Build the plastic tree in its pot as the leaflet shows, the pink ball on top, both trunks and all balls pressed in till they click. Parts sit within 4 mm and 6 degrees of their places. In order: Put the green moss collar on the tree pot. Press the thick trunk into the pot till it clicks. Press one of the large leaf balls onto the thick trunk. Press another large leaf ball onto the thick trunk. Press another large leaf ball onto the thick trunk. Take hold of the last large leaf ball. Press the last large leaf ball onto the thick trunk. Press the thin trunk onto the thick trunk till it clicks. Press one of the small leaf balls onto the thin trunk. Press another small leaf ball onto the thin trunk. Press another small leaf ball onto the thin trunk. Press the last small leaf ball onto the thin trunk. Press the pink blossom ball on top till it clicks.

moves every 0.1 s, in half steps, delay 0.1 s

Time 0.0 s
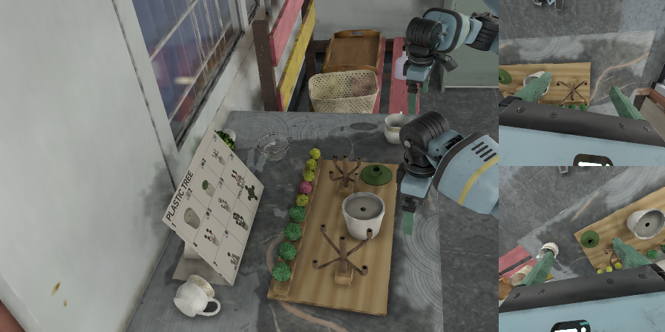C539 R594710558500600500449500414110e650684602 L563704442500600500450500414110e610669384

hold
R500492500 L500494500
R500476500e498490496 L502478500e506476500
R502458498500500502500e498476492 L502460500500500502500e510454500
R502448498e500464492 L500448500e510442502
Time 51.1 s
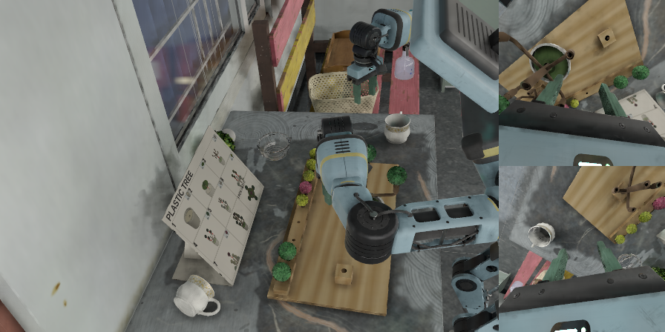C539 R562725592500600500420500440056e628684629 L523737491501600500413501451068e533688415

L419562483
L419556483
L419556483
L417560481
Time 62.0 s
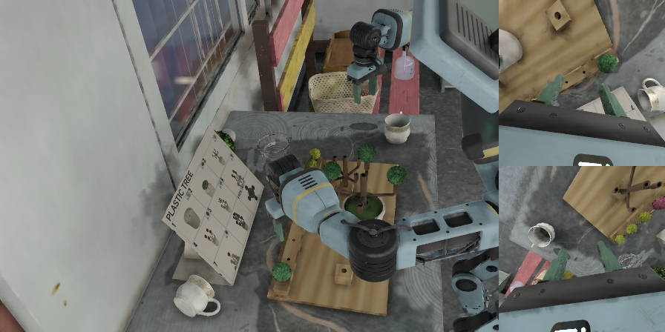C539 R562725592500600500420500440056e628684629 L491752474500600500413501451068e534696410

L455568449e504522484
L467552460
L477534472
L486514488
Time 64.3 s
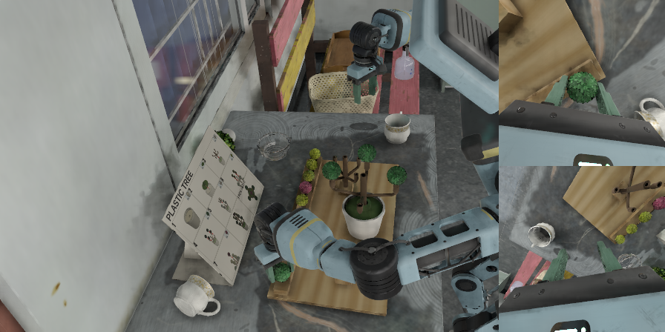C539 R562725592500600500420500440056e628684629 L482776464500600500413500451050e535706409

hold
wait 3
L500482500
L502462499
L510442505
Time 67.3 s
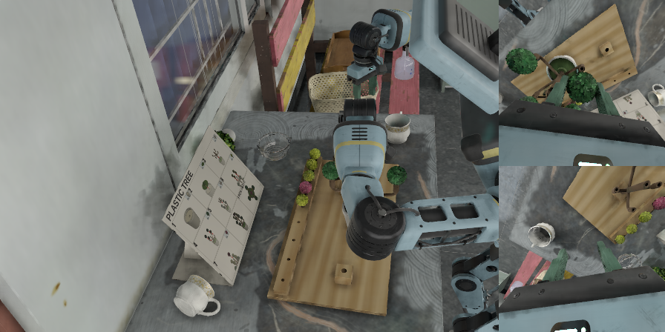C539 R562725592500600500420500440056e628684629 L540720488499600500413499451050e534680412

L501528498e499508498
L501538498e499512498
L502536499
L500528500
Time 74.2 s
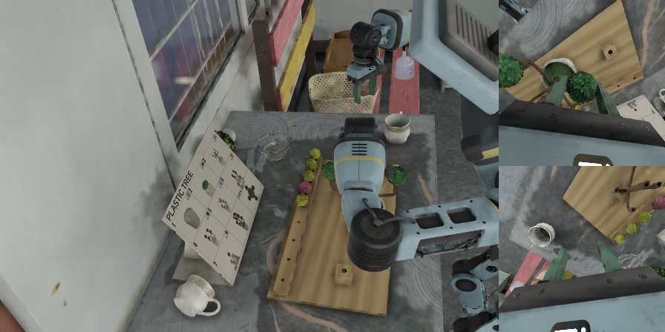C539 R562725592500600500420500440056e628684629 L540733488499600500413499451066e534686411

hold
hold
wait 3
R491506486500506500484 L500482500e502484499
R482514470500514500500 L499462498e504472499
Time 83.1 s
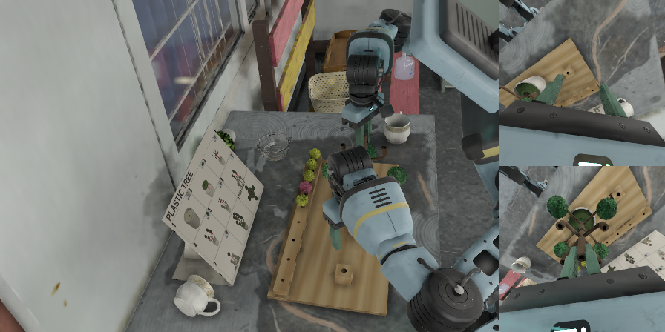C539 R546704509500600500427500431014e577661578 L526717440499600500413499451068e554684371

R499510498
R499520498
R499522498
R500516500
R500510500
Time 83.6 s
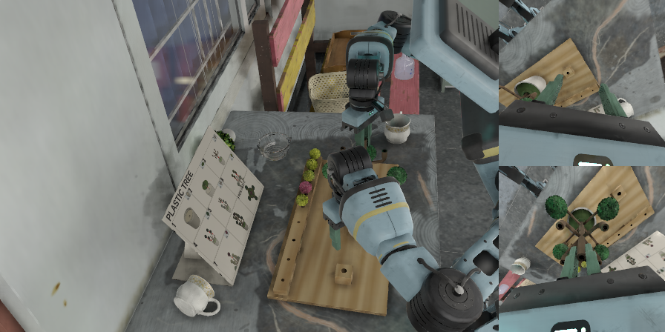C539 R546707509500600500427500431014e577663578 L526717440499600500413499451068e554684371

hold
hold
R500510500
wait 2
R499506498
R499504498
R500502500
R500500500
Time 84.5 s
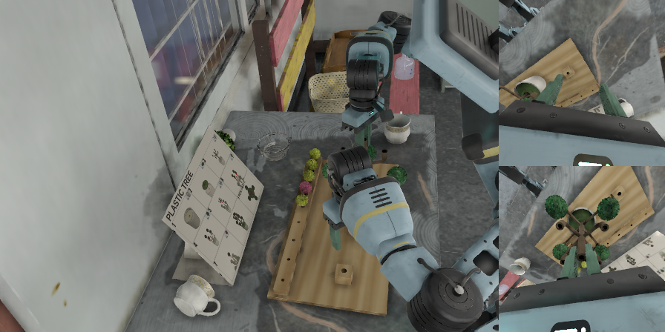C539 R546707509500600500427500431014e577663578 L526717440499600500413499451068e554684371

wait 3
R498500501500500500539
R498502501
hold
hold
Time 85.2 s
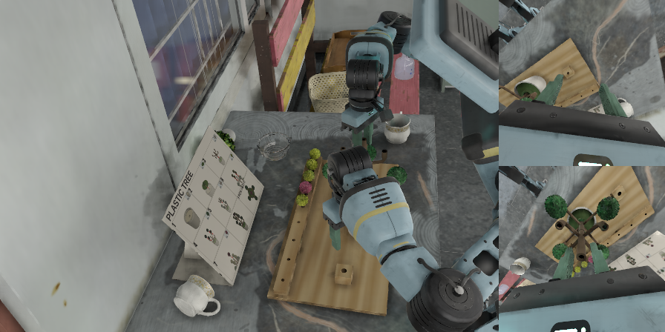C539 R545707509500600500427500431046e577663578 L526717440499600500413499451068e554684371

hold
hold
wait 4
R500478500
R496458501
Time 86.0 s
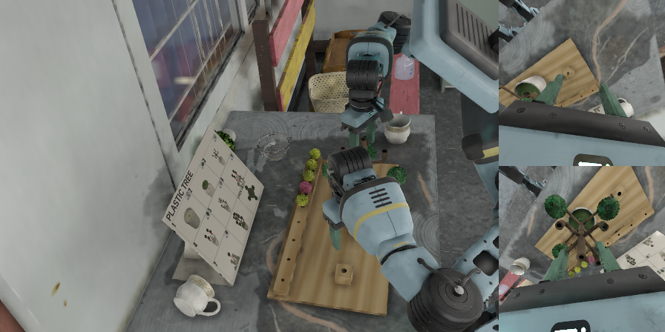C539 R546707509500600500427500431053e577663578 L526717440499600500413499451068e554684371

R480460510500502500500e506478494
R459478523500506500500
R440510537500510500500
R427544543500512500500
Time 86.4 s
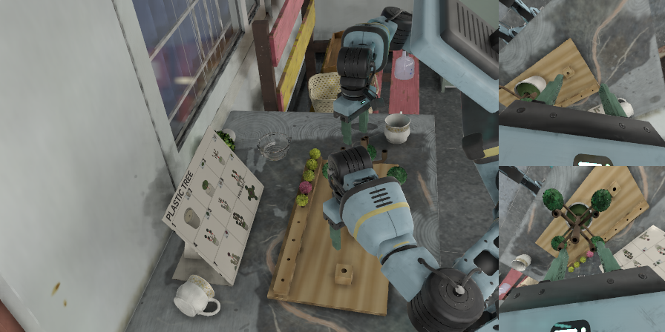C539 R538701513500600500425500434053e578661578 L527717439499600500413499451068e555684371

R418558548500514500500
R418558548500514500500
R423558549501514502500
R425562548501514502500
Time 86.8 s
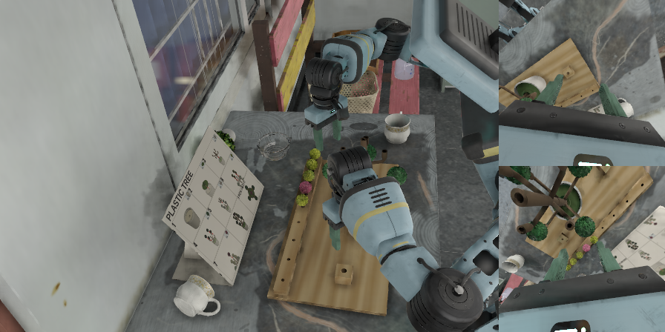C539 R520714523500600500418500442053e574669577 L526717440499600500413499451068e555684371

R427568548501512502500
R432576544501510502500
R444588536500508500500
R460598525500506500500
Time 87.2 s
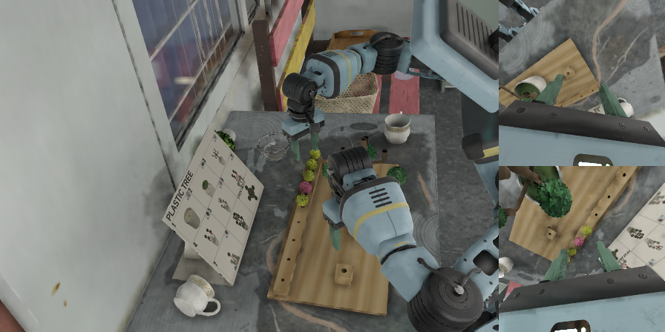C539 R506730532501600500414501449053e571679573 L526717440499600500413499451068e555684371

R479606513501504502500
R492610507
R499612502
R498606501
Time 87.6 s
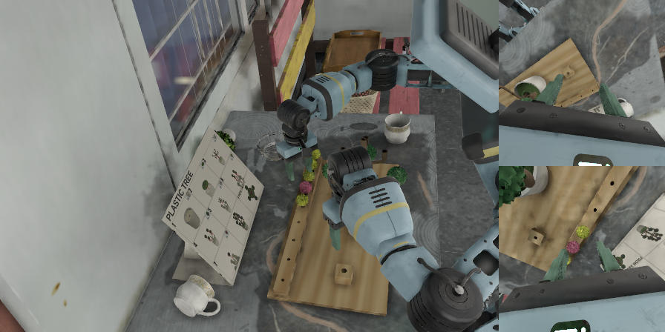C539 R503753534500600500413500451053e570692572 L527717440499600500413499451068e555684371

R498580499
R498552499
R498526499
R500510500
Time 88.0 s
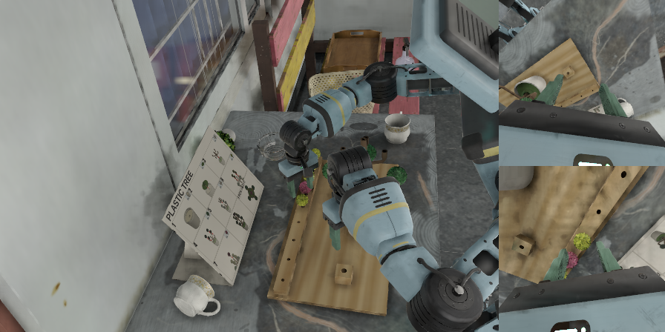C539 R503766534500600500413500451053e569698571 L526717440499600500413499451068e555684371

R500502500
hold
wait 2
R499510498
R499522498
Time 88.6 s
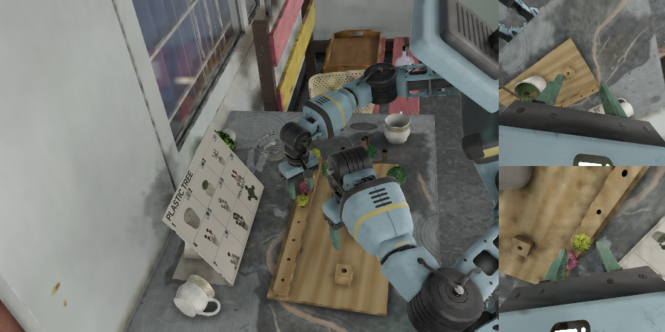C539 R502766534500600500413500451053e569699570 L526717440499600500413499451068e555684371

R499536498
R498544501
R498540501
R498526501
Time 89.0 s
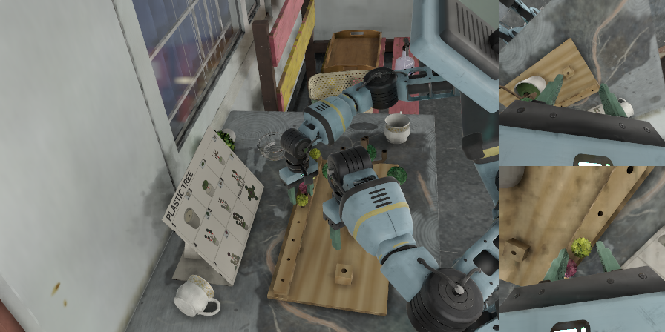C539 R502773534500600500413500451053e569703569 L526717440499600500413499451068e555684371

R500512500
hold
hold
R500502500
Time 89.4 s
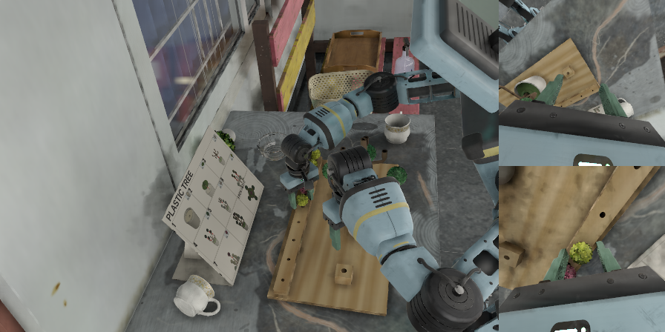C539 R502777534500600500413500451053e569705568 L526717440499600500413499451068e555684371

hold
hold
hold
R500498500500500500471
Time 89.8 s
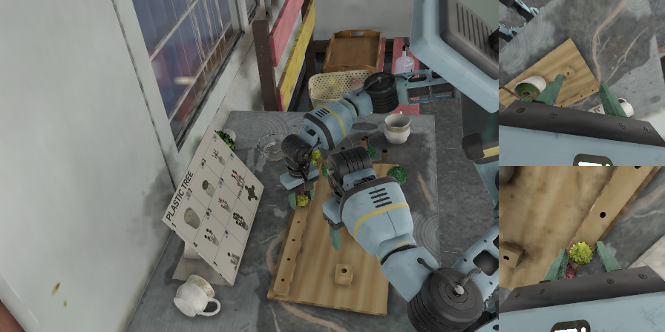C539 R502777534500600500413500451053e569705568 L526717440499600500413499451068e555684371

hold
hold
hold
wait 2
R500482500e497482505
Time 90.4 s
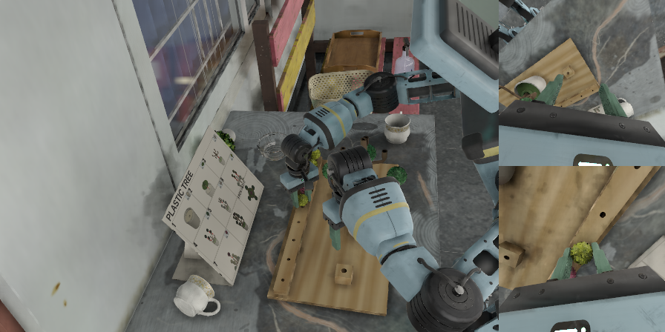C539 R502777534500600500413500451036e569705568 L526717440499600500413499451068e555684371

R498462501
R500436500
R501420498
R499406498
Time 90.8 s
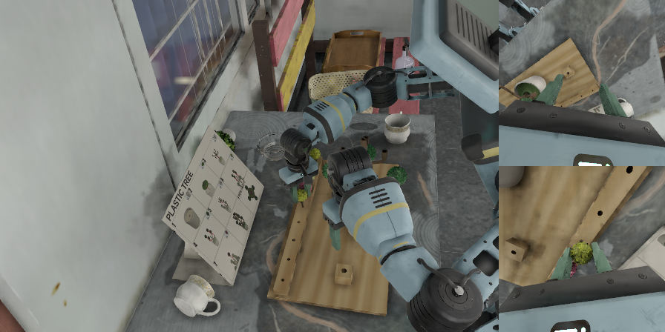C539 R502767534500600500413500451036e569697570 L526717440499600500413499451068e554684371

R500398500
R499396502
R501396502
R501396504
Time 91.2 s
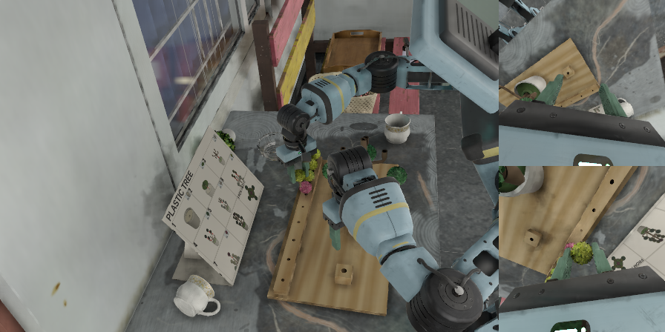C539 R502745534500600500413500451036e570685572 L526717440499600500413499451068e554684371

R501396502
R505398496
R513402488
R524406476
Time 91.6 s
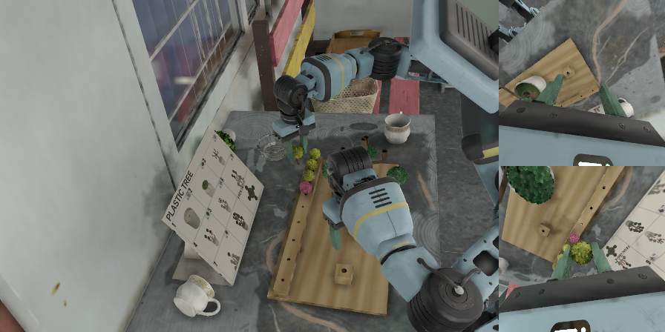C539 R503723534500600500413500451036e571674570 L526717440499600500413499451068e554684371

R538414461
R553432446
R564452436
R569464431e513468502
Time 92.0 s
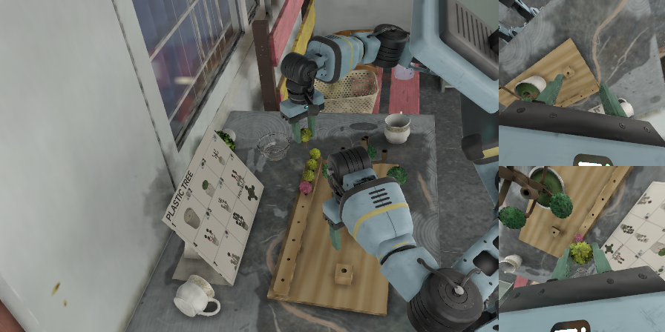C539 R511707526500600500413500451036e573667570 L526717440499600500413499451068e554684371

R570470428e511468496
R570474426498500501500
R567472425
R566474428
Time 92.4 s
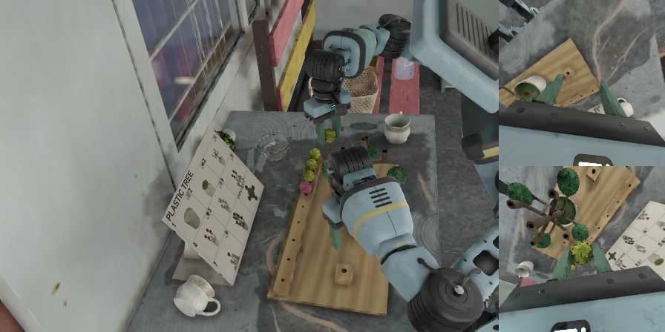C539 R528700509499600500413499451036e575660569 L527717440499600500413499451068e554684371

R562474431
R549480447
R534488469
R517496486
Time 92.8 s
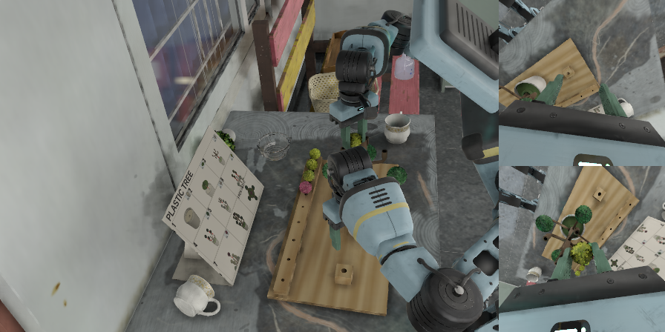C539 R540695497499600500413499451036e576656564 L527717439499600500413499451068e554684371

R505500496
hold
hold
R500500500
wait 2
R502510499
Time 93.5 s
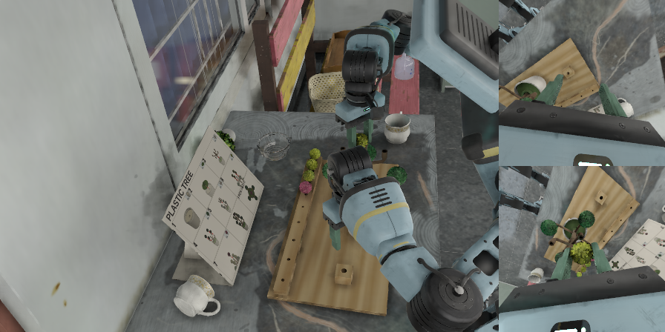C539 R541695496499600499413499451036e576656564 L526717440499600500413499451068e554684371

R504520499
R502526499
R502528499
R500524500
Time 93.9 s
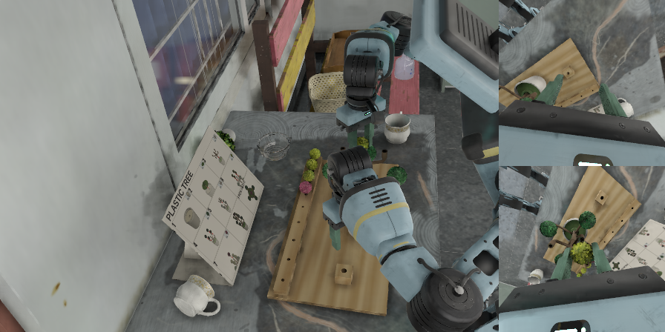C539 R542699496499600499413499451036e575658565 L526717440499600500413499451068e554684371

R500516500
R500508500
hold
hold
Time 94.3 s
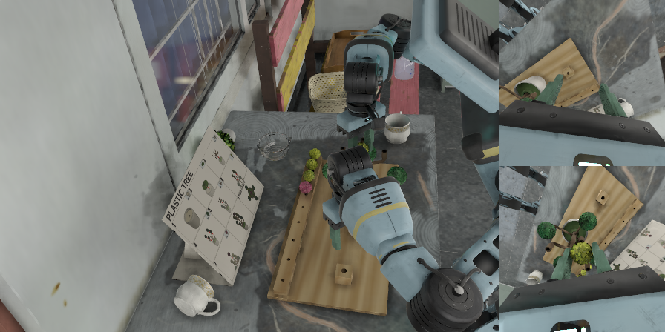C539 R542702496499600499413499451036e574659565 L526717440499600500413499451068e554684371

R500508500
R502516499
R502518499
R500514500
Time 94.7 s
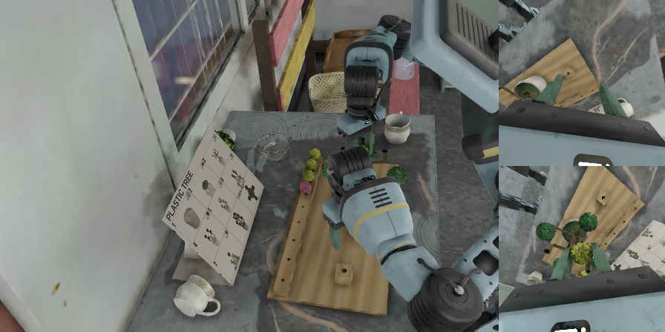C539 R542704496499600499413499451036e574660566 L526717440499600500413499451068e554684371

R500510500
hold
R500508500
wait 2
R500504500
R500500500
R500498500
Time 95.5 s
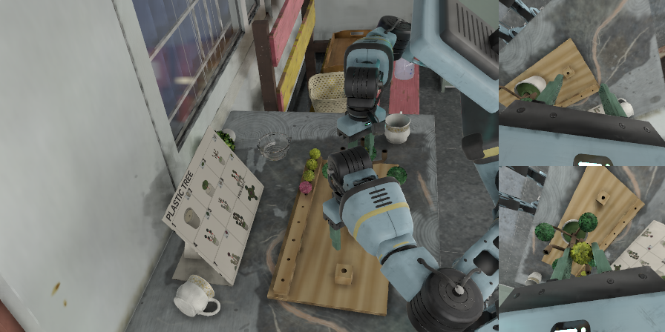C539 R542705496499600499413499451036e574661566 L526717440499600500413499451068e554684371

hold
R500496500
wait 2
R500502500e504494499
R502504499
R500506500
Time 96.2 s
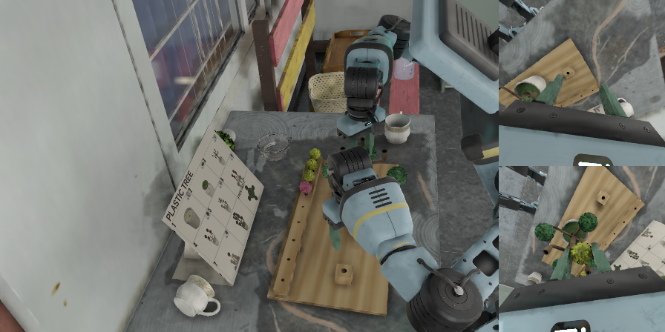C539 R542705496499600499413498451036e574660566 L527718440499600500413499451068e554685371

R500508500
hold
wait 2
R500508500500500500518
hold
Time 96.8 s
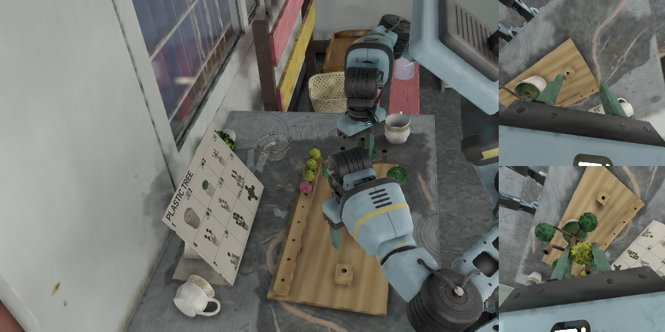C539 R542705496499600499413498451036e574660566 L527717440499600500413499451068e554684371

hold
hold
hold
hold
R500480500
